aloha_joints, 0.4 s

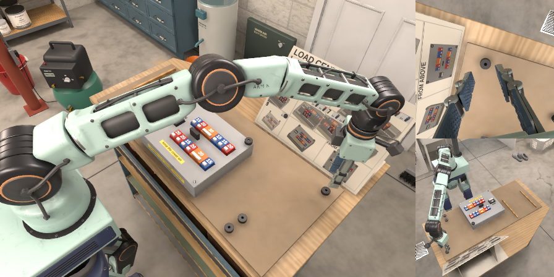R joints 20 71 -27 40 26 73 21, 637 -327 107, 0 0 -100, -85 -52 0, 42. Torso joints 426. Base. Camera 80 -432 774, 43 50 -75, 75 -66 -1
[0.341, 1.238, -0.464, 0.697, 0.455, 1.276, 0.373, 0.30, 0.426, 0.000, 0.000, 0.000]

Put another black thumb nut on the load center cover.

[0.359, 1.322, -0.442, 0.673, 0.464, 1.217, 0.370, 0.30, 0.426, 0.000, 0.000, 0.000]
